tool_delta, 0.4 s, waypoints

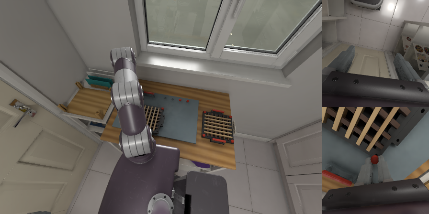R -170 782 539, 0 100 0, -84 0 -55, 17. L -463 641 -148, 0 100 0, -18 0 -98, 94. Base. Head -80 58. Camera 845, 0 85 53, 100 0 0

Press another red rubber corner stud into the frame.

R500503513500499500483 L500500500500500500500 B500500500
